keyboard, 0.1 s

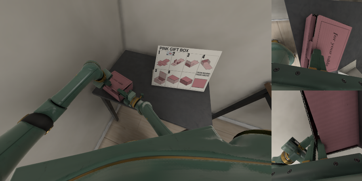R -111 511 346, -79 0 61, -6 100 -8, 8. L -181 493 391, 12 93 34, 61 -34 72, 0. Base. Camera 1461, 0 82 57, 100 0 0

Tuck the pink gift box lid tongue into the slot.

R> d3 s3
